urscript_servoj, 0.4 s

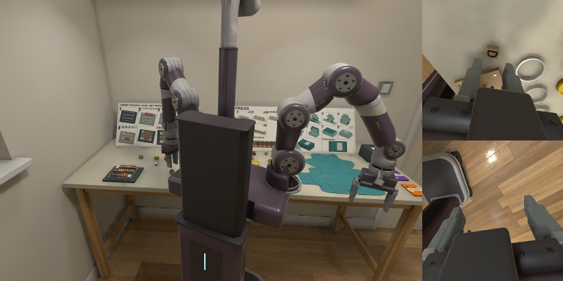R joints 74 -2 36 110 0 36 -75, 140 -477 147, 0 0 -100, 0 -100 0, 94. L joints 62 22 11 143 0 3 18, 166 390 66, 0 0 -100, 99 -16 0, 35. Torso joints 674. Base. Camera -684 -254 674, 82 40 -41, 44 -90 1
servoj([1.3002, -0.0368, 0.6314, 1.9147, 0.0070, 0.6355, -1.3068]) # right
rq_move(0) # right
servoj([1.0847, 0.3924, 0.1898, 2.5004, 0.0067, 0.0560, 0.3214]) # left
rq_move(160) # left
set_torso([0.674])
set_base([0.000, 0.000, 0.0000])

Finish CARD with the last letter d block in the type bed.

servoj([1.3000, -0.0229, 0.6286, 1.9214, 0.0072, 0.6176, -1.3070]) # right
servoj([1.0926, 0.4597, 0.2171, 2.4848, -0.0079, -0.0230, 0.3018]) # left
set_torso([0.679])
